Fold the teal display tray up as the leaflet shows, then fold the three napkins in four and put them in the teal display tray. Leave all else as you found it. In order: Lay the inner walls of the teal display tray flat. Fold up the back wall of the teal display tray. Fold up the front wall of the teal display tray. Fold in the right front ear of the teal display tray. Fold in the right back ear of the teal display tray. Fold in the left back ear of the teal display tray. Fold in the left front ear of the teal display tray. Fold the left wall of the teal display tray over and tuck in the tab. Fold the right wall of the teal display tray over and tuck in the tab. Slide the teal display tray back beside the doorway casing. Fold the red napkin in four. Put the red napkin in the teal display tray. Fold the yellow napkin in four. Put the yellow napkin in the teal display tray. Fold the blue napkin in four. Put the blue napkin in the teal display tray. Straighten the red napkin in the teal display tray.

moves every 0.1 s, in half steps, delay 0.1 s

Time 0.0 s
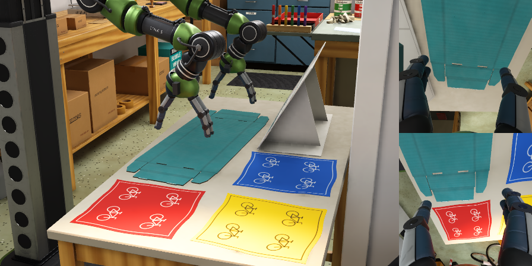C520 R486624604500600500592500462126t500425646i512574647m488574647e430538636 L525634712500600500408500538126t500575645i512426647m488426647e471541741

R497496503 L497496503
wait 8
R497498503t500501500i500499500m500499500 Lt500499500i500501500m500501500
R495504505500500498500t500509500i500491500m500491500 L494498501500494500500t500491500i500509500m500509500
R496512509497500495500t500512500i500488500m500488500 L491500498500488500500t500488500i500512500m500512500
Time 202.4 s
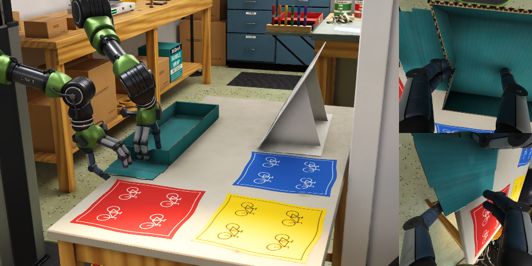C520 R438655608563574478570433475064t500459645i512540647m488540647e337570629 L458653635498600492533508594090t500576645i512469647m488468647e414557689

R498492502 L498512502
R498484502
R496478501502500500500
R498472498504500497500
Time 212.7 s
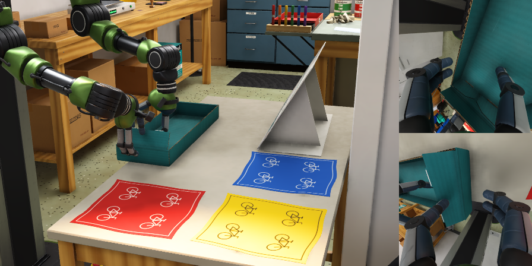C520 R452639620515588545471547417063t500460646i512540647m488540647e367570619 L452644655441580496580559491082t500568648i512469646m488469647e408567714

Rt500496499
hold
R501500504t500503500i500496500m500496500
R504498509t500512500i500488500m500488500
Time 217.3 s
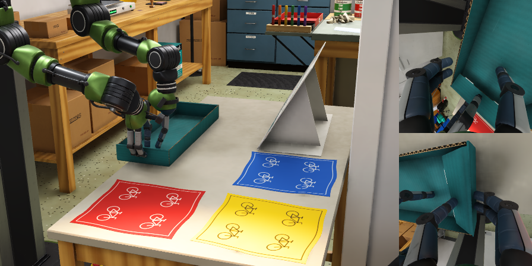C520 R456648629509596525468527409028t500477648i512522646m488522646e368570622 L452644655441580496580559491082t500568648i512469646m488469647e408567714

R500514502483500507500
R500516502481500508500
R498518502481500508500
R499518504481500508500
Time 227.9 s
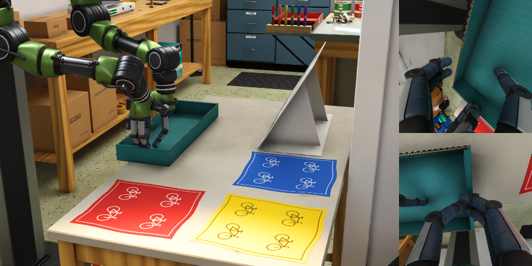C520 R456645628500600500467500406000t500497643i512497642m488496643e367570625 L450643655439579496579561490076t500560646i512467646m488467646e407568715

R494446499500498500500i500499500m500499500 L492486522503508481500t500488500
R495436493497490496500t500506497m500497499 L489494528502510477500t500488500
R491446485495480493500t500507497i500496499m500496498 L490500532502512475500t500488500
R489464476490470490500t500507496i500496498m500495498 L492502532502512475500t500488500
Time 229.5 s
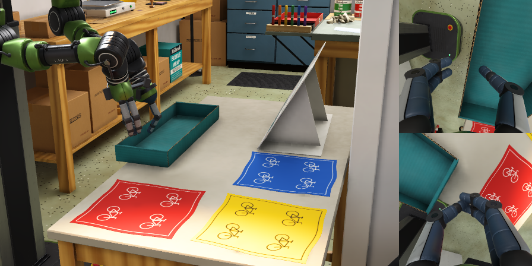C520 R452628610528595488532479408000t500499643i512498644m488498644e359571625 L449646672489599503595512470050t500534645i512467646m488467647e382571738

R492492481491478494500t500513493i500491496 L498514511495504485500
R496494489495488497500t500514492i500491495m500491495
R497496496498494498500
Rt500512493i500492496m500492496 L498500502500502498500
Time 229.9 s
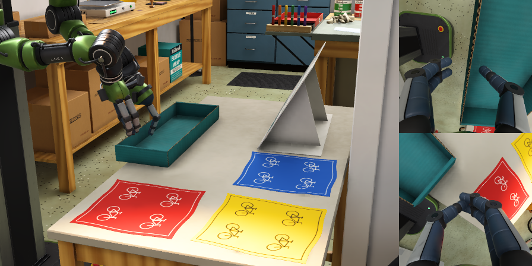C520 R451626606535593488545472415000t500499643i512498644m488498644e358571625 L449649673499600500594501467050t500534645i512467646m488467647e379570742

Rt500513492i500491495m500491495
R498500500t500514492
Rt500515491i500490495m500490495
hold
hold
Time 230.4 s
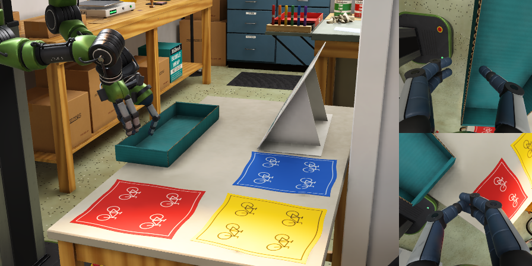C520 R451626606535593488546472416000t500500643i512498644m488498644e358571625 L449649674500600500594500466050t500534645i512467646m488467647e379570743

hold
Rt500514492i500491495m500491495
hold
hold
hold
Rt500513492
hold
Rt500514492
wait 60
R498498500496494501500t500512493i500493496m500493496 L506500497t500495500i500505500m500505500
R498500500494488499500t500499498i500505500m500505500 L511500496
R498498500488476500500t500478502i500518502m500518502 L511500496t500495500m500505500
R496500499484468501500t500469503i500531503m500531503 Lt500495500i500505500m500505500
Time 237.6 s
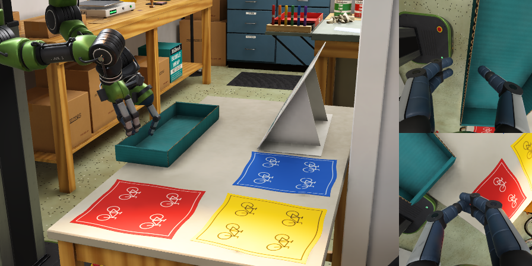C520 R451626606535593487548470418000t500499643i512499643m488498644e358571625 L450649673500600500594500466044t500531645i512470646m488470647e379570742

R496498499480460504500i500528504m500529504 Lt500495500i500505500m500505500
R496500499480458504500t500481502i500522502m500523502 Lt500495500i500505500m500505500
R498498500480458502500t500492500m500511500 Lt500495500i500505500m500505500
R498500498480458502500 Lt500495500i500505500m500505500
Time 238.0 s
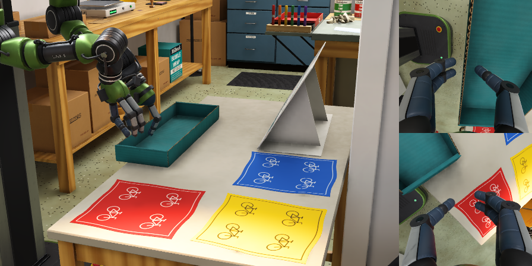C520 R451626605538591485567462436044t500468646i512529647m488529647e358571625 L451649673500600500594500466031t500525645i512476646m488476647e380570741

R498498498478458502500 Lt500495500i500505500m500505500
R498498498478458504500 Lt500495500i500505500m500505500
R498498498478458502500 Lt500495500i500505500m500505500
R498498498480458502500 Lt500495500i500505500m500505500
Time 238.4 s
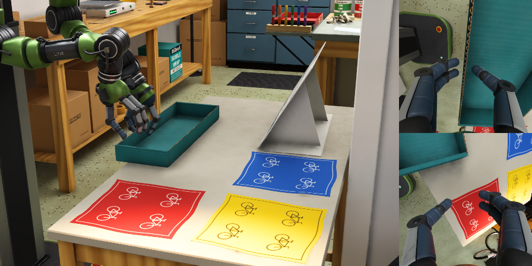C520 R451626605541590484581457460049t500466645i512532647m488533646e358571626 L451649673500600500594500466020t500519645i512481646m488482647e380570741

R496498499480458502500 L500500500t500495500i500505500m500505500
R496498499480458502500 L504500497t500495500i500505500m500505500
R496498501478458502500 L509500494t500495500i500505500m500505500
R498498500478458504500 L515498493t500495500i500505500m500505500
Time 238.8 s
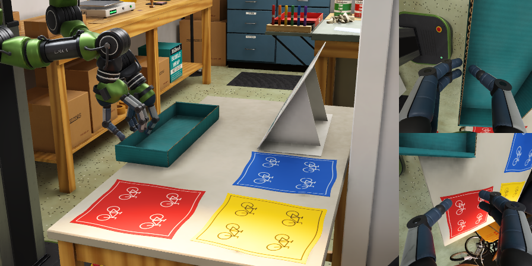C520 R451626605544589484587454483049t500466645i512532647m488533646e357571626 L451650673500600500594500466010t500514645i512486647m488487647e380570741

R498498500483458507500 L519498492t500495500i500505500m500505500
R498498500486458511500 L521498492t500495500i500505500m500499500
R498498500488458514500 L519500492t500498500i500505500
R498498502489458516500 L519498492500502500500t500496498i500504498m500505498
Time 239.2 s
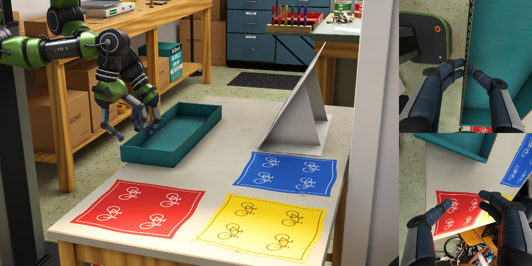C520 R451626605544589486590457511049t500466645i512532647m488533646e356571626 L454649671500600500594500466001t500509646i512491647m488491647e382571739

R500496502491458516500 L521498490t500492496i500508496m500509497
R501496504491458518500 L521498490t500488493i500510494m500512495
R498496502491458518500 L519500490i500510495m500509496
R498498502489458518500 L517500491t500488494m500509496
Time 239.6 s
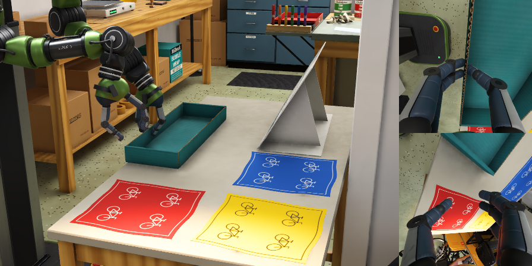C520 R451625605537592492587468539049t500466645i512532647m488533646e360571626 L459649670500600500594500466000t500507645i512492646m488492646e384571735

R496496503489458516500 L517498491i500510496m500509497
R498496502489458516500 L517498491500502500500
R499496504489458516500 L519498490
R499496504489458518500 L519498490
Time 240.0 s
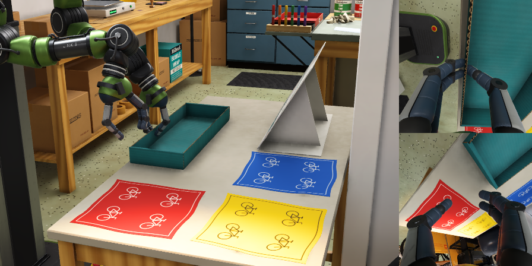C520 R450625605531595494578479559049t500466645i512532647m488533646e361571626 L461650668500600500594500465000t500507645i512492646m488492646e386571733

R499496504491458518500 L519498492
R498496502491458516500 L519498492500502498500
R498496502491458516500 L521498490
R499498504490458514500 L521496490
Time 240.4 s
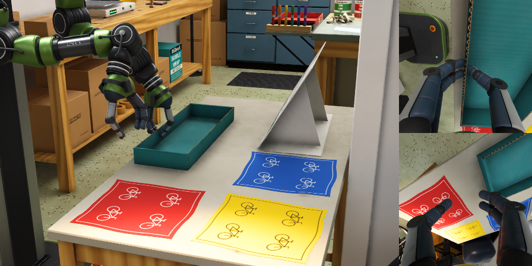C520 R450625606522597495562490578049t500466645i512532647m488533646e363570626 L465650667499600500594501465000t500507645i512492646m488492646e389571731

R499498508492456512500 L519498490
R498500511494456509500 L517498491
R498500511496454509500 L515498491
R496500509497456507500 L509498494
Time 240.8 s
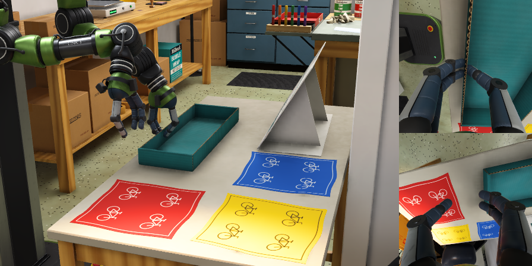C520 R450625607515599495540498591049t500466645i512532647m488533646e362571627 L469649665500600500593500464000t500507645i512492646m488492646e391571729

R497500507499468504500
L502498500
hold
hold
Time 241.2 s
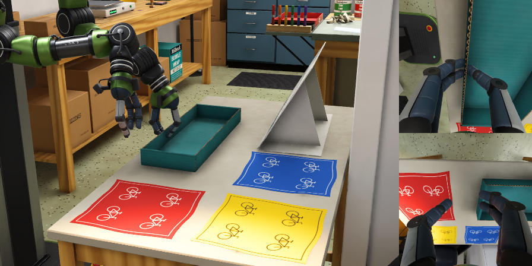C520 R450625608513599497521500598049t500466645i512532647m488533646e360571627 L470649664500600500593500464000t500507645i512492646m488492646e392571727

hold
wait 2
R496498503
hold
hold
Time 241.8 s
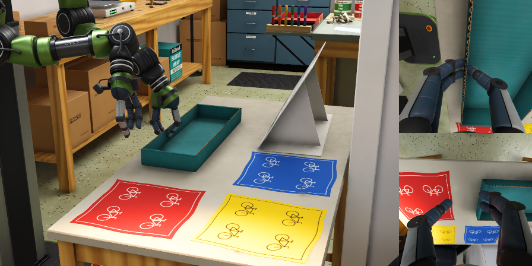C520 R450625608513599497521500598049t500466645i512532647m488533646e360571627 L470649664500600500593500464000t500507645i512492646m488492646e392571727

hold
R499500504498484502500 Lt500492496i500508496m500507497
R499500506497470505500 Lt500497499i500503499m500502499
R498500511497458507500 Lt500501500i500499500m500499500
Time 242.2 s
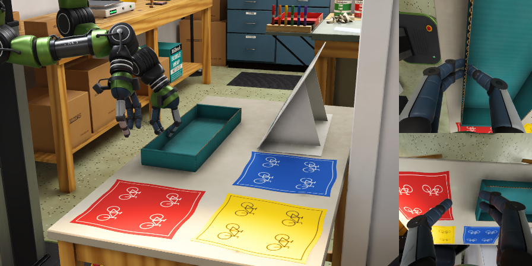C520 R450625609512599497516501599049t500466645i512532647m488533646e360571627 L470649664500600500593500464000t500508645i512492646m488492646e392571727

R498500511497454507500 Lt500502500i500498500m500498500
R498502511498454509500 L498494500t500503500i500497500m500497500
R498502511497454507500 L498488500t500504500i500496500m500496500
R500502510497454507500 L498478502t500512500i500488500m500488500
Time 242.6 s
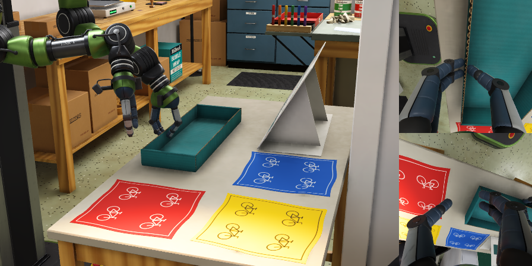C520 R450625610508600498490503599049t500466645i512532647m488533646e357571627 L470649664500600500593500464004t500510645i512489646m488490646e392571727

R500502512497454507500 L496470503t500520500i500481500m500481500
R501500514497454507500 L496464503t500520500i500481500m500480500
R499498518499452504500 L496464501
R502498520500452502500 L498462502m500493500
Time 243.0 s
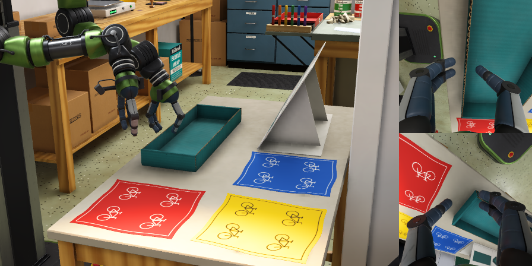C520 R450626613504600498459503591049t500466645i512532647m488533646e354571627 L470643664500600500593500464045t500532645i512470647m488470647e391571729

R502498520500452502500 L496462503
R502500520500454502500 L495462507
R502498520500454502500 L496464509500498500500
R502498520500454502500 L496466511500496500500
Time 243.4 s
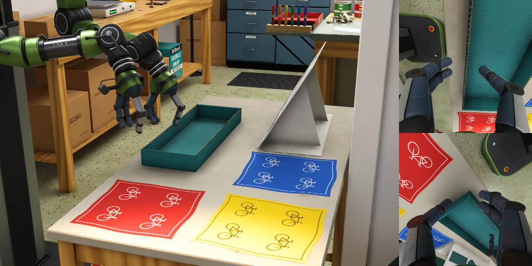C520 R450626616503600499438502578049t500466645i512532647m488533646e352571627 L470638665500600500593500464049t500534645i512467647m488467647e390571729

R504498520500454502500 L496466513
R504498522500454502500 L495466515500496502500
R504498522500454502500 L495466515
R504498522500454502500 L494466513500496500500
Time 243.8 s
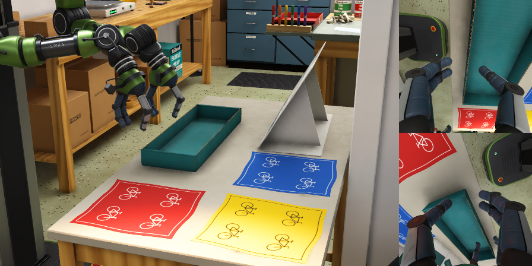C520 R451626620501600500419501558049t500466645i512532647m488533646e350571627 L469632667500600500594500466049t500534645i512467647m488467647e389571731

R504500520500454502500 L494466513
R503500516500462500500 L496472511500496500500
R500500510500472500500 L498478509
R499498506
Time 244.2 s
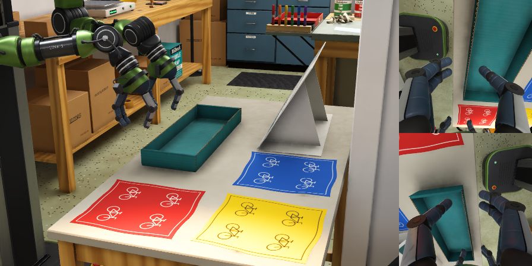C520 R452626623500600500407500536049t500466645i512532647m488533646e349571627 L468627669500600500595500468049t500534645i512467647m488467647e387571732

L498494502
R498498502500498500500
hold
hold
B500499500
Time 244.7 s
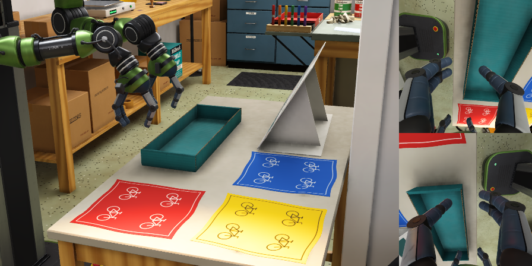C520 R452626623500600500405500531049t500466645i512532647m488533646e349571627 L469626669500600500595500468049t500534645i512467647m488467647e387571732

B502494500
B506486500
B510475500
B514464500
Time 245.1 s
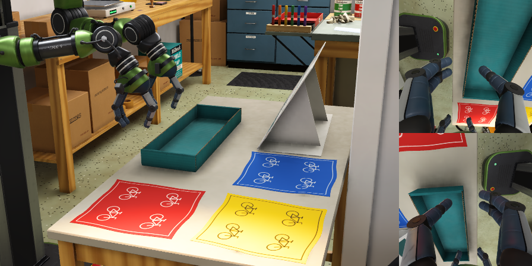C520 R452625619500600499405500531049t500466645i512532647m488533646e349571621 L469626665500600499595500468049t500534645i512467647m488467647e387571726

B518455500
B521448499
B523442499
B524438500
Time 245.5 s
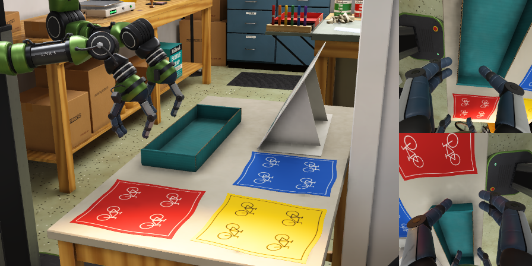C520 R453626598500600500405500532049t500466645i512532647m488533646e350571605 L470626644500600500595500468049t500534645i512467647m488467647e388571710

R498498500 L496498503 B525437500
B525437500
B524438500
B523442500
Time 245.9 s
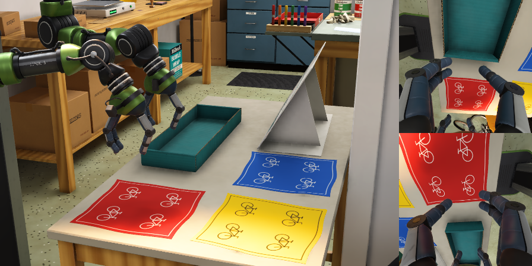C520 R454626566500600500405500532049t500466645i512532647m488533646e351571570 L471626612500600500595500468049t500534645i512467647m488467647e389571675

B521447499
B518454500
B514463500
B511473500
